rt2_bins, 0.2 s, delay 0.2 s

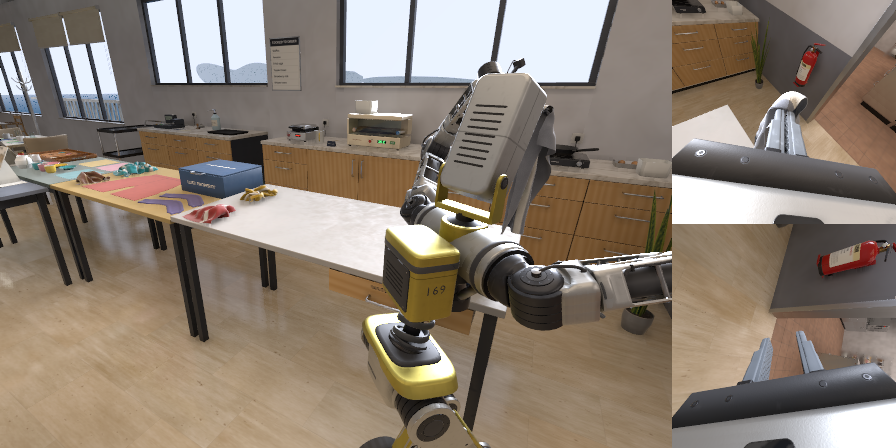R 454 -81 910, 82 0 -57, 57 0 82, 34. L 437 269 1382, 88 0 -47, 0 -100 -1, 2. Base. Camera -434 -630 1448, 24 90 -37, 97 -26 1

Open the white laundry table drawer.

0 128 128 128 128 128 128 176 128 128 128 128 128 128 253 128 128 141
